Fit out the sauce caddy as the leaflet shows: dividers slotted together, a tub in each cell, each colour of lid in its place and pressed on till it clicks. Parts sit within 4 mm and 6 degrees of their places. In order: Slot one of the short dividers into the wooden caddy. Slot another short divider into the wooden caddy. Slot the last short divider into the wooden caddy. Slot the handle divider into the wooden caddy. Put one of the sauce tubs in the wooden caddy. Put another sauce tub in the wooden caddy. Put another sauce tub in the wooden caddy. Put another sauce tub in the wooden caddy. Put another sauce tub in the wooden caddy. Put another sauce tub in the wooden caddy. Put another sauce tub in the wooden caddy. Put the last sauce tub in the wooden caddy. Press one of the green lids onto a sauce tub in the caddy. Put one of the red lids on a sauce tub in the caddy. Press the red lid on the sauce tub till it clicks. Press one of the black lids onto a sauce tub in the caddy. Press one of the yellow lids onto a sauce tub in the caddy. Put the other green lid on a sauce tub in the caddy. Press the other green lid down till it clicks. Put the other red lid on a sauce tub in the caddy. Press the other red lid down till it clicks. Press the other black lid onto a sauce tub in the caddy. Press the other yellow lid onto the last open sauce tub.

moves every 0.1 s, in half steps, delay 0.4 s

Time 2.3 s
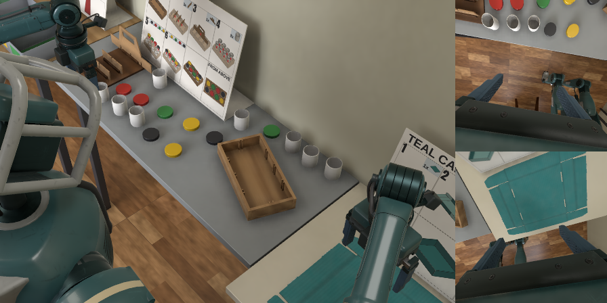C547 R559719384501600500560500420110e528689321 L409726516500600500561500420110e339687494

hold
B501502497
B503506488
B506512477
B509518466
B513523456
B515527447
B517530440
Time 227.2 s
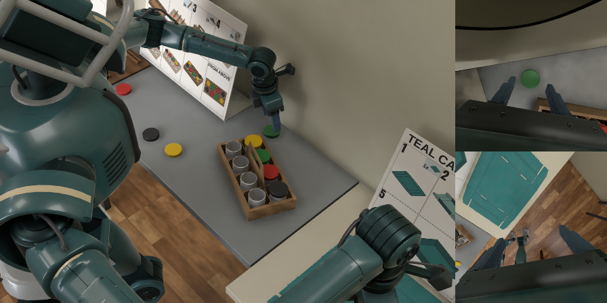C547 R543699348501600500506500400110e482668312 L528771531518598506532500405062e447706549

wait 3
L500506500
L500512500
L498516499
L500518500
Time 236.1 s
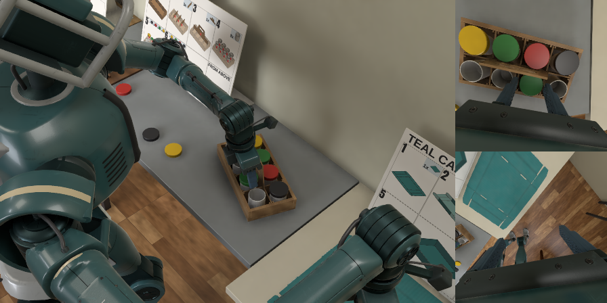C547 R543699348501600500506500400110e482668312 L510767477515599505532500405052e457719535

hold
hold
L500500500500500500462
hold
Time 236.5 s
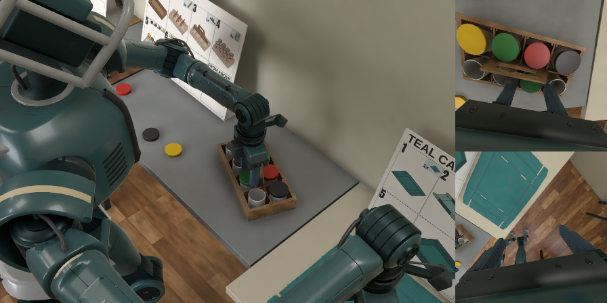C547 R543699348501600500506500400110e482668312 L510765477500600500532500405052e460718534

hold
hold
hold
hold
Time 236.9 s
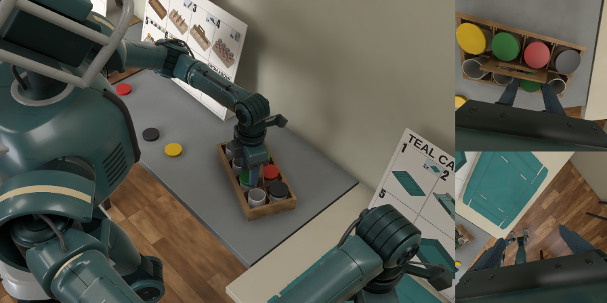C547 R543699348501600500506500400110e482668312 L510765477500600500532500405042e460718534

hold
hold
hold
hold
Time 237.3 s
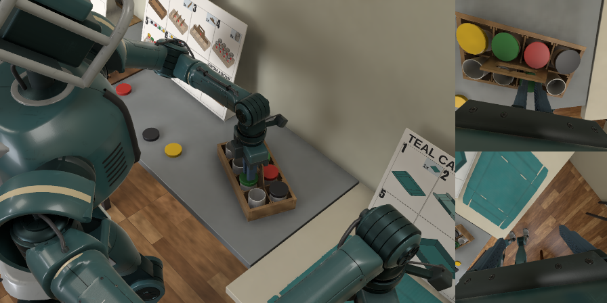C547 R543699348501600500506500400110e482668312 L510765477500600500532500405014e460718534

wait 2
L500504500
L500508500
L500508500
L502506501
L502506501
L500506500
hold
L499508502
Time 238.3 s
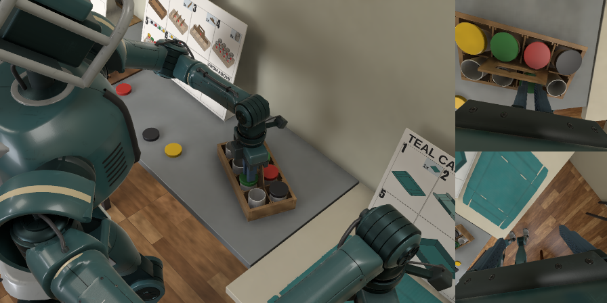C547 R543699348501600500506500400110e482668312 L510766477500600500532500405014e460718534

hold
L499510502
hold
L499512502
L500514500
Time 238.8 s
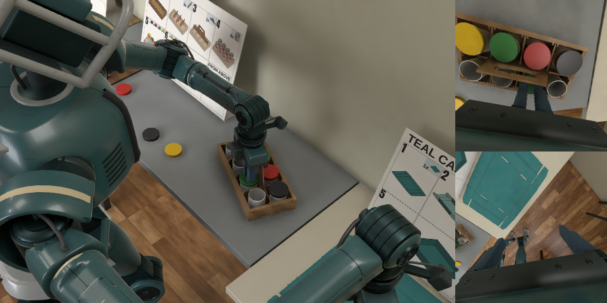C547 R543699348501600500506500400110e482668312 L510767477500600500532500405014e460718534

L499516502
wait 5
L499510502
L499504502e503494502
L499494502
L498482503
L496468507
L490462515
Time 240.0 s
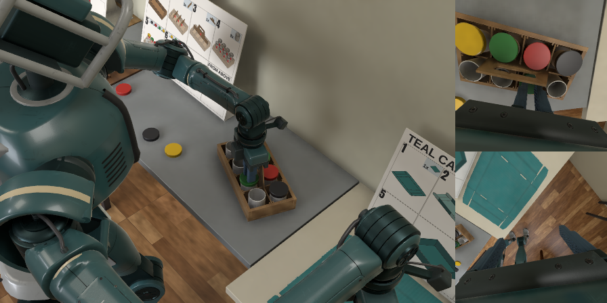C547 R543699347501600500506500400110e482668312 L510767477500600500532500405014e460719534

L477472535
L463488552502500501540
L454496565502500501540
L450500575499500502540
